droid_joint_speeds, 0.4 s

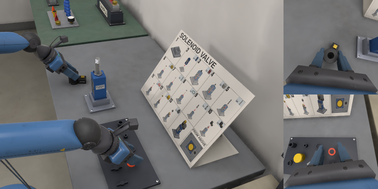R joints 4 -5 83 11 -39 163, 529 -219 51, 64 8 -77, 12 -99 0, 44. L joints 13 -12 88 15 -38 158, 477 270 44, 64 -1 -77, -2 -100 1, 43. Torso joints 845. Base. Camera 284 -674 709, 38 68 -63, 90 -44 7

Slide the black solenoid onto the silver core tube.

[0.00, 0.00, 0.00, 0.00, 0.00, 0.00, 0.53, 0.01, -0.02, 0.08, 0.03, -0.06, -0.06, 0.65, 0.000, 0.000, 0.000, 0.000]
